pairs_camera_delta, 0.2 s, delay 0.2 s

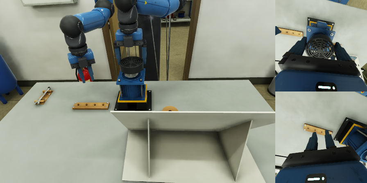R -222 -59 717, 6 78 63, 91 -30 28, 28. L -24 -128 666, 7 77 63, 100 -1 -10, 93. Camera 525, -6 -78 -63

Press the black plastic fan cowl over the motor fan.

R: position x=+0 y=+0 z=+0 | L: position x=-3 y=+17 z=+14 rotation rx=-0.1 ry=-0.2 rz=+0.2 grip=-3
